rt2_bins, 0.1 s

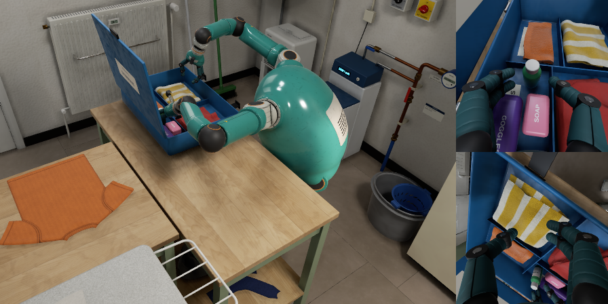R 531 -38 932, 31 0 -95, -95 0 -31, 47, tips 0 -33 146, 12 31 147, -12 31 147. L 524 227 888, 68 -40 -61, -51 -86 0, 55, tips 0 36 145, 12 -35 147, -12 -36 147. Base. Camera -235 1530 1925, 25 -72 -64, -93 -36 4

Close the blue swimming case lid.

0 128 128 128 128 128 128 160 128 128 128 128 128 128 128 128 128 124 130 135 131 131 128 144 128 128 128 128 128 128 128 128 128 128 128 128
